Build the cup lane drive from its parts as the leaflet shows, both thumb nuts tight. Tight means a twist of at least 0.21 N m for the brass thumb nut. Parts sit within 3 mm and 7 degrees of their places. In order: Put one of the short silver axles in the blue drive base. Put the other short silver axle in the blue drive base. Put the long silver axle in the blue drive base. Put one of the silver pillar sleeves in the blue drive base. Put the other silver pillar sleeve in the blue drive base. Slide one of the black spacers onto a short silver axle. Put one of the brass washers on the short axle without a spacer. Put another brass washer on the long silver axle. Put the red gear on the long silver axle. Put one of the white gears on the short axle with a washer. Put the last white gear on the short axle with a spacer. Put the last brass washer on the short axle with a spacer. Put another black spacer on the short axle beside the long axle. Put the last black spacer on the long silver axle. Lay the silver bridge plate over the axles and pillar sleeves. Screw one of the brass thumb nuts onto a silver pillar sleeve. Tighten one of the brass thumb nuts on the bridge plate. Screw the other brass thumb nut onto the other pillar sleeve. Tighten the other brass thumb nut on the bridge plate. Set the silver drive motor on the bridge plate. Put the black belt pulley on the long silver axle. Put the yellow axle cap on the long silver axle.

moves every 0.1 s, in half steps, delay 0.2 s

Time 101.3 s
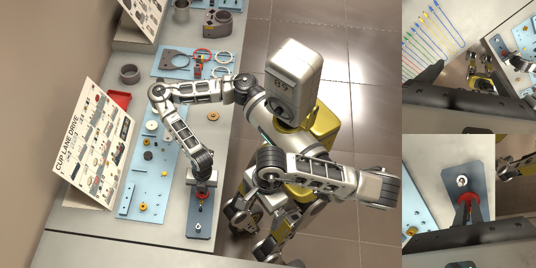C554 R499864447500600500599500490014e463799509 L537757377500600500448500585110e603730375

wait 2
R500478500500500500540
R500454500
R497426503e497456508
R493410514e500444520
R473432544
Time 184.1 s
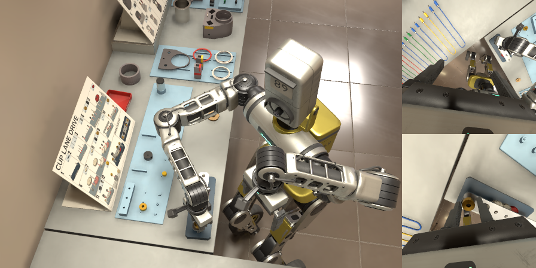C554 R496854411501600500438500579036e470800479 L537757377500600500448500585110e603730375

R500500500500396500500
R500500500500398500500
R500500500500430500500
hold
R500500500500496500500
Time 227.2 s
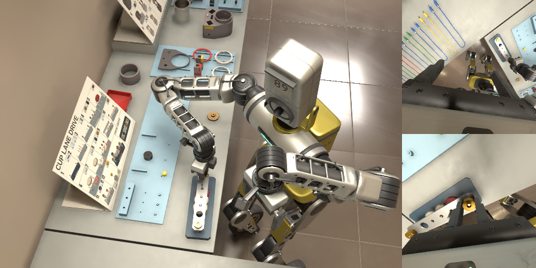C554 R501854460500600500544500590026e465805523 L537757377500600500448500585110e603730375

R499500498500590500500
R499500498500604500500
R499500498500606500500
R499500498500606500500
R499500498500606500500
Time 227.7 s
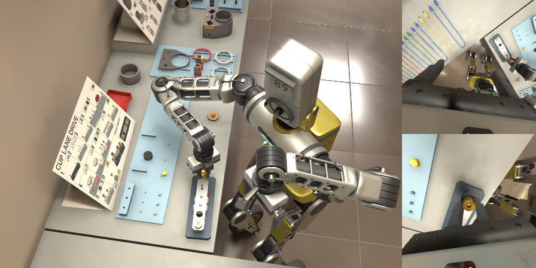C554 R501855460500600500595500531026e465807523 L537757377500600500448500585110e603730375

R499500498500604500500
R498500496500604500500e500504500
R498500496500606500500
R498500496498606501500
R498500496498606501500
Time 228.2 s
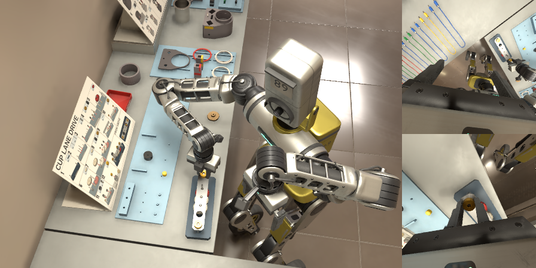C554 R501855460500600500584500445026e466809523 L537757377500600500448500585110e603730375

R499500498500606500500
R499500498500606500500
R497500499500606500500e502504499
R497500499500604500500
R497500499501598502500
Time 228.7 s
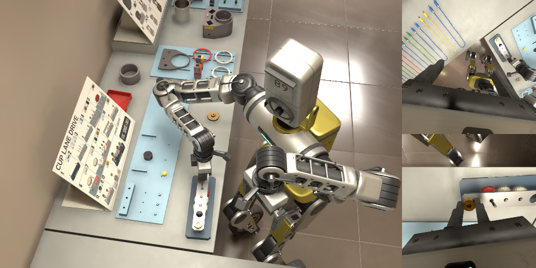C554 R501855460500600500497500400026e467812523 L537757377500600500448500585110e603730375

R497500499501562502500
hold
hold
R497500499500500500500
R497500499500498500510
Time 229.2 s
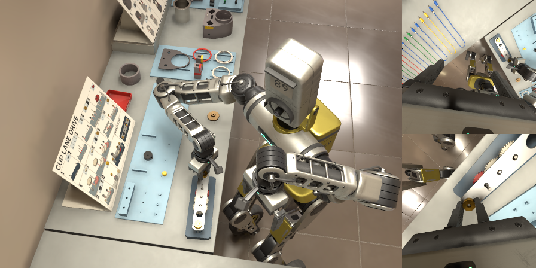C554 R501855460500600500436500424026e467813522 L537757377500600500448500585110e603730375

R497500499500494500509
R500500500500482500500
R502500499500446500500
R500500500500412500500
R500500500500398500500
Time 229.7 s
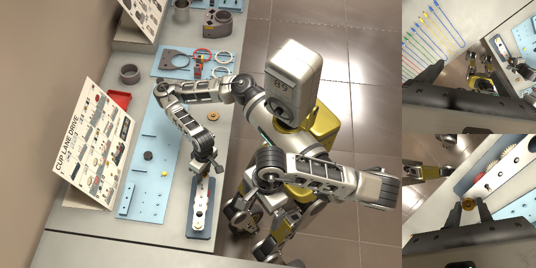C554 R501855460500600500452500412035e467813522 L537757377500600500448500585110e603730375

R500500500500396500500
R500500500500394500500e496486502
R500500500500394500500
R500500500500396500500
R500500500500396500500
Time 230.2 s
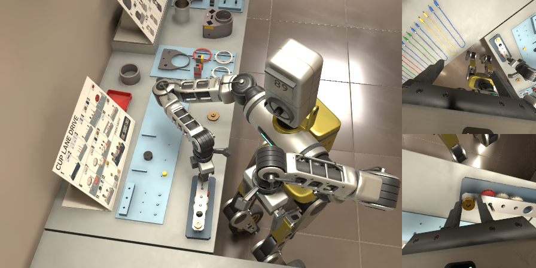C554 R501855460500600500539500408035e466810522 L537757377500600500448500585110e603730375

R500500500500394500500
R500500500500394500500
R500500500500396500500
R500500500499396498500e497486503
R500500500499394498500
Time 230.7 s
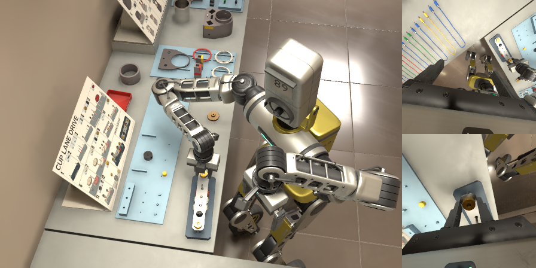C554 R501855460500600500599500483035e466808522 L537757377500600500448500585110e603730375

R501500502500394500500
R500500500500394500500
R500500500500396500500
R500500500500396500500
R500500500500394500500
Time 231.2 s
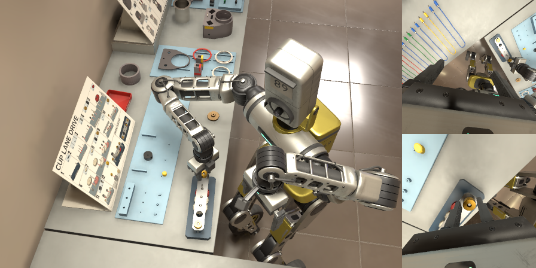C554 R501855460500600500567500575035e465806522 L537757377500600500448500585110e603730375

R500500500500394500500e497484499
R500500500500396500500
R500500500500396500500
R500500500500394500500
R500500500500394500500
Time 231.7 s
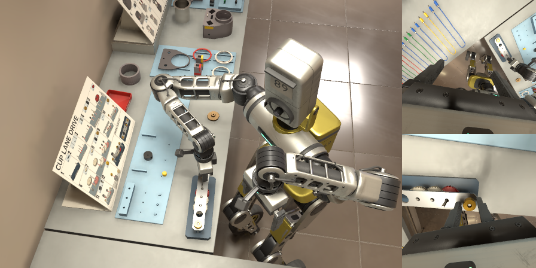C554 R501855460500600500463500593035e465803522 L537757377500600500448500585110e603730375

R500500500500396500500
R500500500500396500500
R500500500500394500500
R500500500500394500500
R500498500500402500500
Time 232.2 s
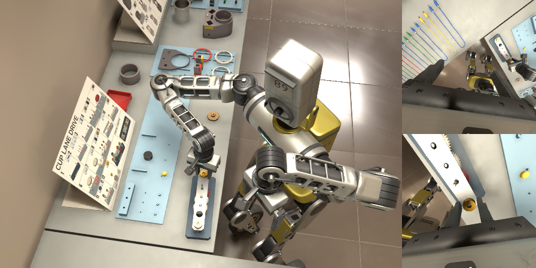C554 R501855460500600500404500528035e465802522 L537757377500600500448500585110e603730375

R498500501500440500500
R500500500500480500500
R500500500
hold
R500500500500502500464
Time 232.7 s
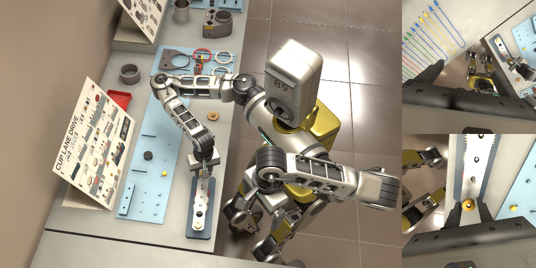C554 R501855460500600500404500471035e465801523 L537757377500600500448500585110e603730375

R500500500500506500500
R498500501500518500500
R498500501500552500500e501494497
R498500501501588502500
R500500500500602500500
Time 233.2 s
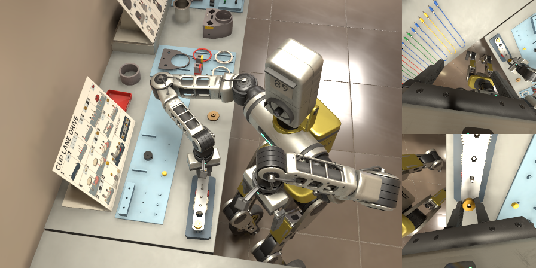C554 R501855460500600500401500483026e465801523 L537757377500600500448500585110e603730375

R500500500500604500500
R500500500500606500500
R500500500500606500500
R500500500500606500500
R500500500500604500500
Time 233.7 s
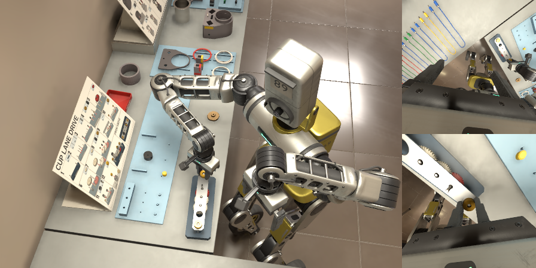C554 R501855460500600500431500572026e465802523 L537757377500600500448500585110e603730375

R500500500500604500500e500502500
R502500499500606500500
R501500497500606500500
R501500497499606498500
R501500497499606498500
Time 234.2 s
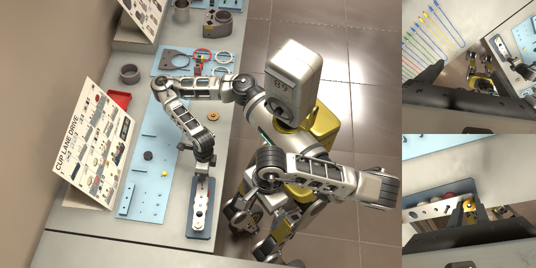C554 R501855460500600500524500597026e465804523 L537757377500600500448500585110e603730375

R501500497500604500500
R501500497500604500500e501504497
R501500497500606500500
R500500496500606500500
R500500496498606501500
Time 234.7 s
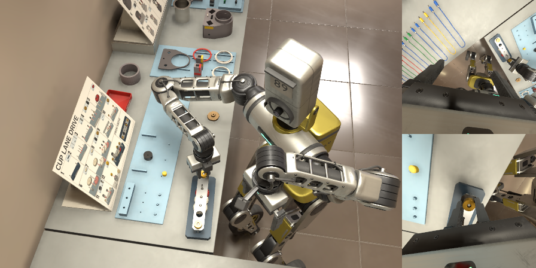C554 R501855460500600500595500532026e465807523 L537757377500600500448500585110e603730375

R498500496498606501500
R498500496498604501500
R498500496498604501500e501504502
R498500496498606501500
R498500496498606501500
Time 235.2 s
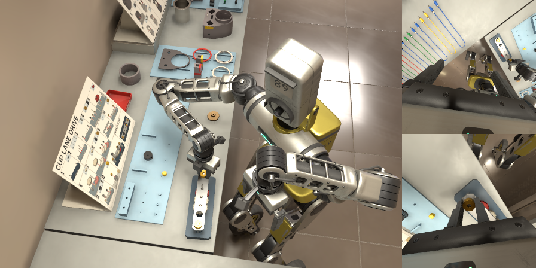C554 R501855460500600500571500429026e466809523 L537757377500600500448500585110e603730375

R498500496500606500500
R497500497500606500500
R497500497501606502500
R497500499501606502500e501506497
R497500499500598500500
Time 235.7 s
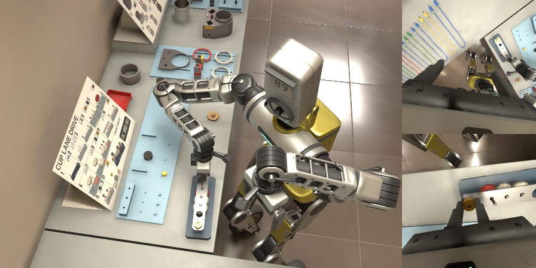C554 R501855460500600500478500403026e467813523 L537757377500600500448500585110e603730375

R497500499500560500500
hold
R497500499501504502500
hold
hold
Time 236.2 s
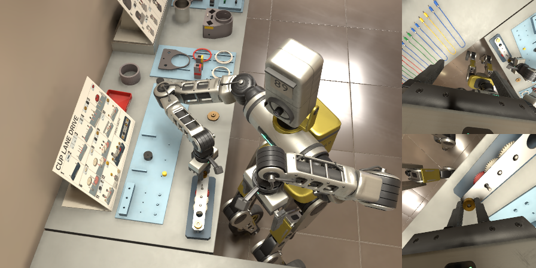C554 R501855460500600500436500423026e467813523 L537757377500600500448500585110e603730375

R497500499500492500510
R497500499500480500509
R500500500500448500500
R500500500500412500500
R500500500500396500500
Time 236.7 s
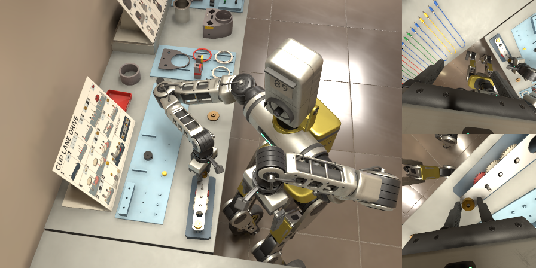C554 R501855460500600500445500417036e467813522 L537757377500600500448500585110e603730375

R500500500500396500500
R501500502500396500500e496484502
R500500500498394501500
R500500500498394501500
R500500500500396500500
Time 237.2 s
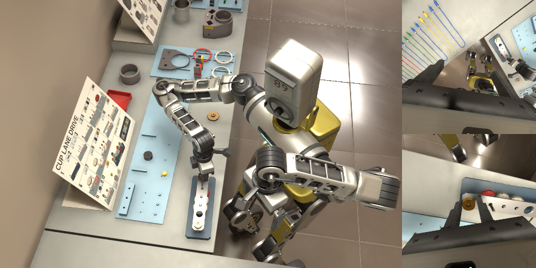C554 R501855460500600500548500412035e466810523 L537757377500600500448500585110e603730375

R500500500500396500500
R500500500500394500500
R500500500500394500500
R500500500500394500500
R500500500500396500500e497486499
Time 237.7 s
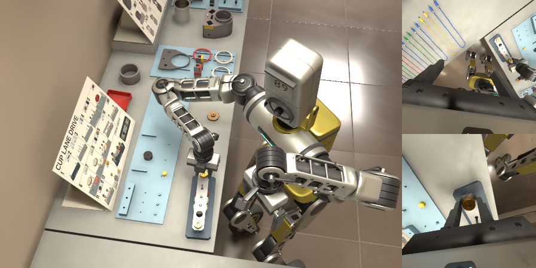C554 R501855460500600500599500483035e466808523 L537757377500600500448500585110e603730375

R500500500500396500500
R500500500500394500500
R500500500500394500500
R500500500500396500500
R500500500500396500500
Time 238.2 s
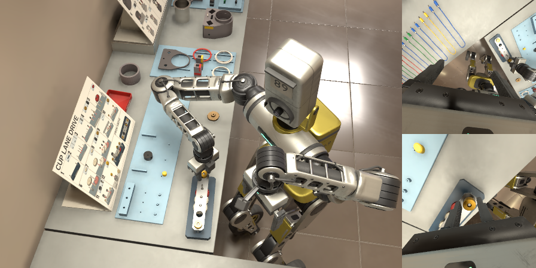C554 R501855460500600500566500575035e465806523 L537757377500600500448500585110e603730375

R500500500500394500500
R500500500500394500500
R500500500500394500500e497484499
R500500500500396500500
R500500500500396500500
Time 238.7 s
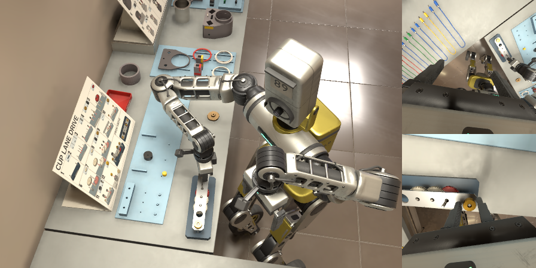C554 R501855460500600500472500596035e465804523 L537757377500600500448500585110e603730375

R500500500500394500500
R500500500500394500500
R500500500500396500500
R500500500500396500500
R500500500500402500500
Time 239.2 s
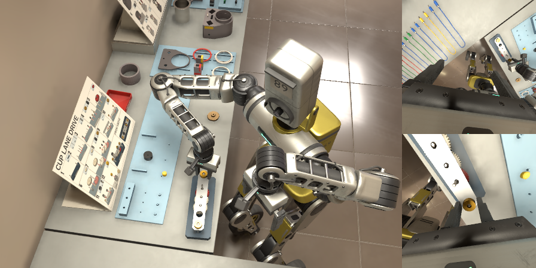C554 R501855460500600500404500528035e465802523 L537757377500600500448500585110e603730375

R500500500500438500500
hold
hold
hold
R500500500501506502464
